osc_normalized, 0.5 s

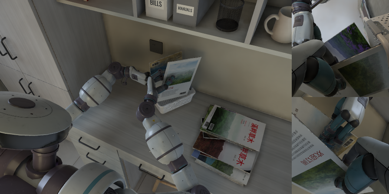R 822 -96 283, 85 -51 14, 49 86 13, 0, tips 21 45 152, 30 62 154, 6 65 154. L 884 -3 203, 75 -65 -9, 62 75 -22, 0, tips 21 -47 153, 30 -64 154, 6 -67 154. Camera -11 -457 1141, 56 35 -75, 48 -88 -5

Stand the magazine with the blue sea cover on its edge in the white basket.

[0.093, -0.081, -0.191, 0.040, -0.028, 0.026, 1.00, 0.000, 0.000, 0.000, 0.000, 0.000, 0.000, 0.000, 0.000, 0.000, 0.000, 0.002, 0.000, 0.000, 0.000, 0.000, 1.00, 0.000, 0.000, 0.000, 0.000, 0.000, 0.000, 0.000, 0.000, 0.000]
